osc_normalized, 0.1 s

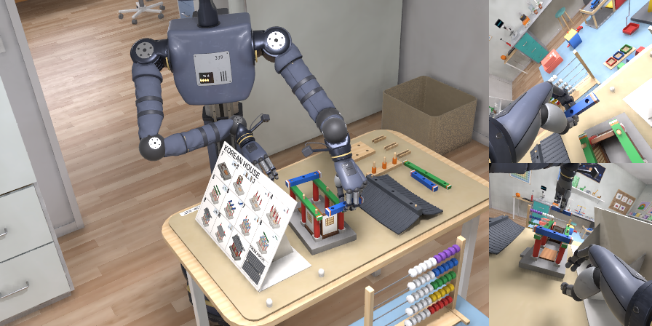R 329 170 120, 26 40 -88, 92 17 34, 31, tips 15 24 124, 24 70 126, 6 70 126, -10 40 66, -21 39 60. L 624 372 199, -11 -5 -99, -91 -39 12, 14, tips 16 -34 124, 23 -63 125, 7 -62 125, -10 -42 56, -22 -42 51. Base. Camera 1990 133 1263, -84 -3 -55, 3 100 -9

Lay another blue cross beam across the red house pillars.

[0.000, 0.000, 0.000, 0.000, 0.000, 0.000, 0.34, 0.000, 0.000, 0.000, 0.000, 0.000, 0.000, 0.000, 0.000, 0.000, 0.000, 0.000, 0.000, 0.000, 0.000, 0.000, -0.068, -0.066, 0.001, -0.003, -0.018, -0.038, 0.99, 0.000, 0.000, 0.000, 0.000, 0.000, 0.000, 0.000, 0.000, 0.000, 0.000, 0.000, 0.000, 0.000, 0.000, 0.000, 0.000, 0.000, 0.000]
